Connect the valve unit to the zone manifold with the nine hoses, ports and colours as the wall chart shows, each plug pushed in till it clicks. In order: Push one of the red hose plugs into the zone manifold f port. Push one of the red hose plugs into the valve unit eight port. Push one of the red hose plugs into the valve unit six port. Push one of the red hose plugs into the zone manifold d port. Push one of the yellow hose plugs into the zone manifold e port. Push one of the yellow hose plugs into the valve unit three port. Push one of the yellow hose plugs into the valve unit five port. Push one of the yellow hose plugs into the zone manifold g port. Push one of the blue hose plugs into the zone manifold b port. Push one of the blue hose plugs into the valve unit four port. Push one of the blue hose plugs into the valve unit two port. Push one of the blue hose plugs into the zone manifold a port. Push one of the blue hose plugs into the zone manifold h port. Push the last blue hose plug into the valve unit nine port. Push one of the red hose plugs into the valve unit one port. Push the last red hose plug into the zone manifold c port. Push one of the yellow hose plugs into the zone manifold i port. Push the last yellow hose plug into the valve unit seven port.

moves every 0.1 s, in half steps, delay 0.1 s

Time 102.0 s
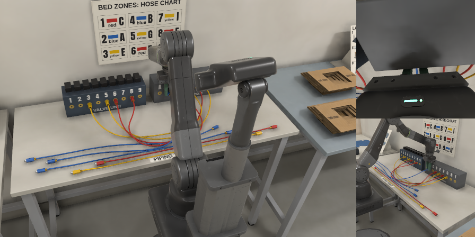C541 R501742568500600499595500533015e506634490

hold
hold
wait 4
R501500498502500500500
hold
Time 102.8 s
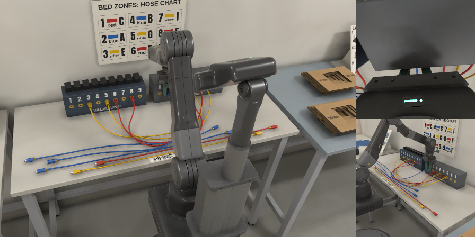C541 R501742568500600499594500533025e506634490

R501498498
hold
hold
R503476487
R502454475
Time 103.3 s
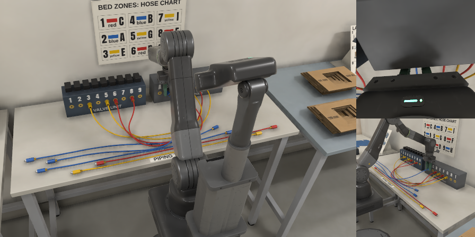C541 R501742568500600500594500533025e506634489

R490442459500492500500
R473448445500484500500
R447466432500476500500
R424484423500468500500
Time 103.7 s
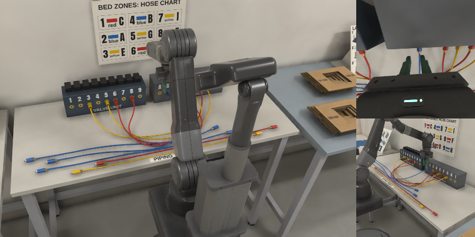C541 R499732560500600500592500538025e507628479

R407496419500464500500
R402498416498464500500
R402498414498464500500
R402498414500464502500
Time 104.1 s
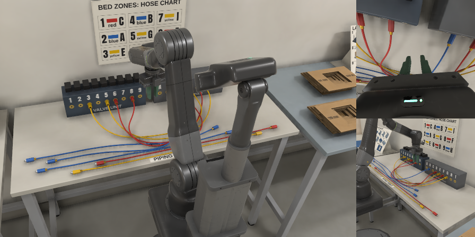C541 R480730543501600500580499560025e502623467

R402500414500462502500
R402500414498462500500
R402500414498464500500
R402498414498464500500
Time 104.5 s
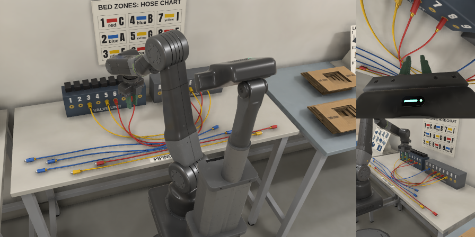C541 R458730524501600500560499580025e497621457

R402498414499462502500
R400498417500462502500
R400498417500464502500
R402498414498464500500
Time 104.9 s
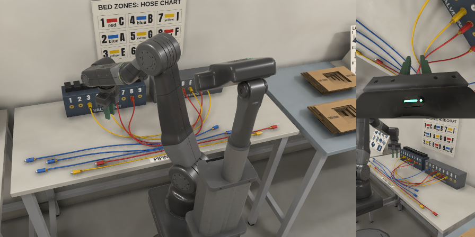C541 R437730505501600501535499594025e491621450

R402500414498462500500
R400500415499462502500
R398500417499462502500
R401500418498464500500
